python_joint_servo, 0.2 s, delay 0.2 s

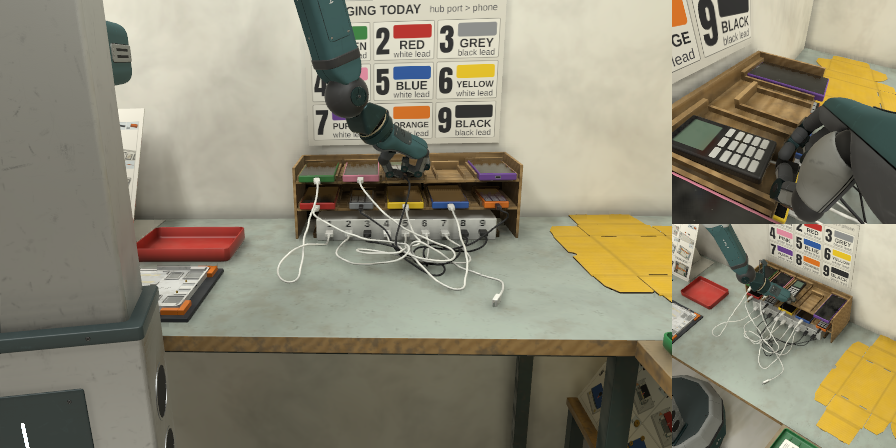R joints 66 66 96 -28 48, 348 -558 944, 53 -8 -84, -22 -98 -4, 0, tips 14 36 106, 19 55 109, 6 45 63. Torso joints 854. Base. Camera -712 -262 1178, 95 -14 -29, -15 -99 -3
arm.servo_j([1.149, 1.149, 1.680, -0.483, 0.844])
arm.gripper.move(0.000)
arm.move_thumb(0.014, 0.036, 0.106)
arm.move_index(0.019, 0.055, 0.109)
arm.move_middle(0.006, 0.045, 0.063)
torso.move(0.854)
base.move(0.000, 0.000, 0.000)

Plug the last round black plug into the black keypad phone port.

arm.servo_j([1.144, 1.158, 1.665, -0.484, 0.844])
arm.move_thumb(0.020, 0.057, 0.093)
arm.move_index(0.023, 0.036, 0.094)
arm.move_middle(0.007, 0.045, 0.062)
